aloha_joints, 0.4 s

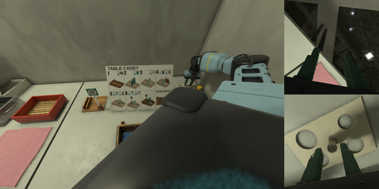R joints 84 90 -91 59 103 -70 -162, 287 -769 47, 0 0 -100, -79 -62 0, 32. L joints 98 75 -66 132 100 -103 59, 331 327 232, 0 0 -100, -1 100 0, 43. Torso joints 478. Base. Head -45 45. Camera 121 -58 551, 50 -50 -71, -71 -71 0
[1.717, 1.303, -1.148, 2.311, 1.738, -1.802, 1.025, 0.40, 1.459, 1.569, -1.592, 1.023, 1.801, -1.219, -2.822, 0.29, 0.478, 0.000, 0.000, 0.000, -0.787, 0.787]

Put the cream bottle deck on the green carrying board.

[1.717, 1.303, -1.148, 2.311, 1.737, -1.803, 1.025, 0.40, 1.433, 1.564, -1.608, 1.023, 1.824, -1.172, -2.826, 0.29, 0.478, 0.000, 0.000, 0.000, -0.784, 0.787]
